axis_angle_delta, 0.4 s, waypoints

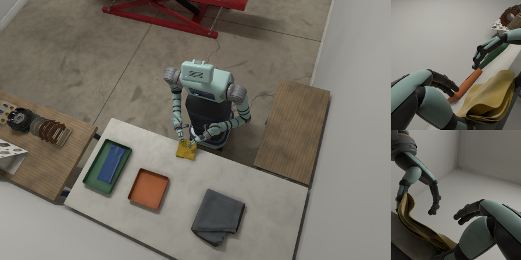R 436 -57 16, 80 56 -21, 17 12 98, 66, tips 12 0 105, 18 79 105, 3 79 105. L 442 31 31, 57 -40 -72, -59 41 -69, 55, tips 13 -6 105, 18 -73 105, 3 -73 105. Base. Camera 826 362 1580, -30 -21 -93, -35 93 -10

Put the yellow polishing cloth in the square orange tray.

right position: -0.6 -0.1 0.7; thumb: 0.0 0.0 0.0; index: 0.0 0.0 0.0; middle: 0.0 0.0 0.0
left position: 0.0 0.0 0.0; gripper: 5.6; thumb: 0.0 0.0 0.0; index: 0.0 0.0 0.0; middle: 0.0 0.0 0.0
base: 0.0 0.0 0.0
